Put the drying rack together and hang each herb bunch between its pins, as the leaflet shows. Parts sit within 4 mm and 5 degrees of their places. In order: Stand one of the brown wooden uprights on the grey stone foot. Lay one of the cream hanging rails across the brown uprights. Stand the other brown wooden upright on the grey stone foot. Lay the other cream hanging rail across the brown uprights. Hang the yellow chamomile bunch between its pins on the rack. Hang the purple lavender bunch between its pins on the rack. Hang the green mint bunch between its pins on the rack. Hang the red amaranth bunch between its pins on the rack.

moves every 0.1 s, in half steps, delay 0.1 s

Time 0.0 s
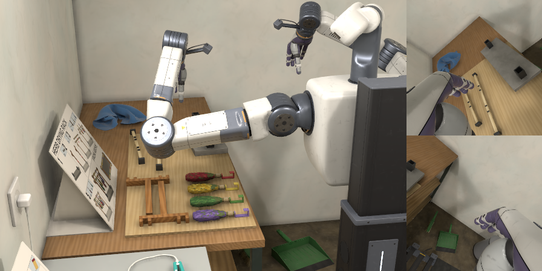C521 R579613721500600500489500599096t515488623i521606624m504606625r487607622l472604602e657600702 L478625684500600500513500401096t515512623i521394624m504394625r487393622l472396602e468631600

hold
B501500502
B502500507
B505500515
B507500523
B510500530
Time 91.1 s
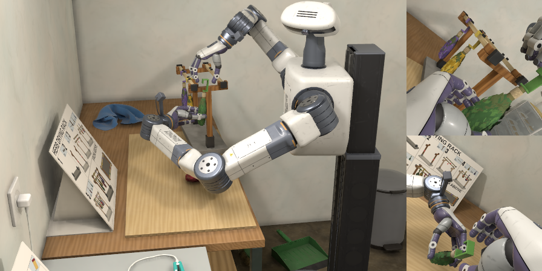C521 R500619708488599494401488491041t515520625i521575626m504576626r487577622l473579609e546583795 L494650706595512528528500404042t517487625i520431625m504429624r487413621l472411609e506662606

Ri500493501
Ri499492500
Ri499491499
Ri499491498
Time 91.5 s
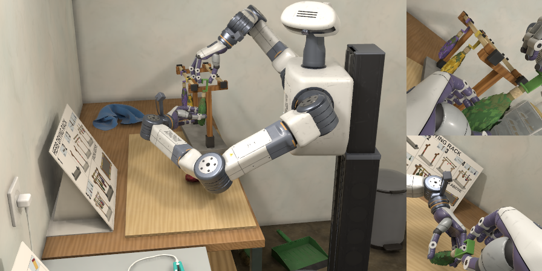C521 R500619708488599494401488491025t516531625i522566627m504576626r487577622l473579609e546583795 L494650706595512528528500404042t517487625i520431625m504429624r487413621l472411609e506662606

Rt500502499i499487496
Rt501504499i499487496
Rt501507498i499486495
Rt501510497i499487495
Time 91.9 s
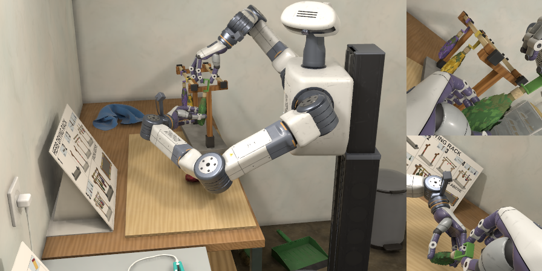C521 R500619708488599494401488491026t515527625i521560626m504576626r487577622l473579609e546583795 L494650706595512528528500404042t517487625i520431625m504430624r487413621l472411609e506662606

Rt501512497i500487495
Rt502516496
Lt500494500i500498501m500498501
Lt500499500i500499500m500500501
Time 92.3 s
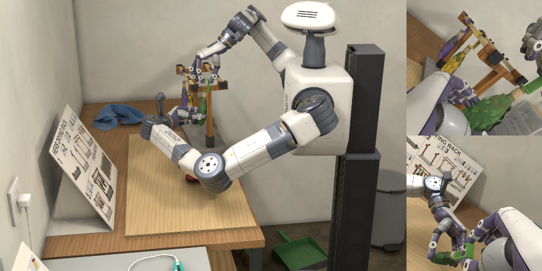C521 R500619708488599494401488491025t515527625i522558625m504576626r487577622l473579609e546583795 L494650706595512528528500404042t517487625i520431625m504430624r487413621l472411609e506662606

Lt500502500i500498500m500498500r500498500l500498500
Lt500505499i500497499m500497499r500495500l500496499
Lt500510499i500486500m500486499r500489500l500492497
Lt499510499i500484500m500484500r500492500l500494498
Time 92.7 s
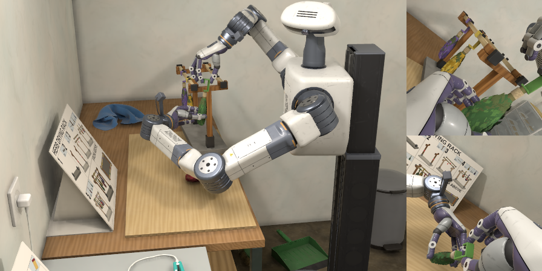C521 R500619708488599494401488491025t515528625i522559625m504576626r487577622l473579609e546583795 L494650706595512528528500404047t517490625i520428625m504427625r487411621l472408608e506662606

Lt499504500i500488501m500488501r500499500l500499500
Lt499499500r500505500l500504502
Lt499497500i500498500r500507500l500506502
L497500499r500505500
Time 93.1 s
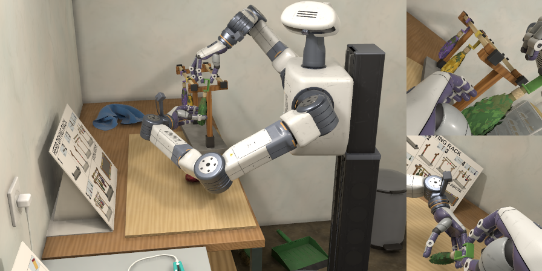C521 R500619708488599494401488491025t514528625i522559625m504576626r487577622l473579609e546583795 L494650706595512528528500404070t516497625i521412626m504411625r487406622l472405607e506662606

R507496501 L489500496
R517490503 L478500491
R539478507 L470502484499500507500
R565464514501502497500e541484511 L467504479496502520500
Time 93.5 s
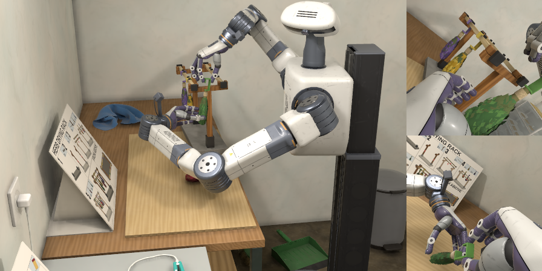C521 R501618708488599494401488491025t514528625i522559625m504576626r487577622l473579609e547583795 L492650705595512528528500404069t516495624i521411625m504411625r487410622l472409608e505661607

R591452521502504495500e554480513 L474512471494504532500
R609442526504504494500e561482514 L488520463490506547500
R607446538504504494500e562496520 L501528457489506557500
R591454555504504494500e563518531 L506530454490506564500
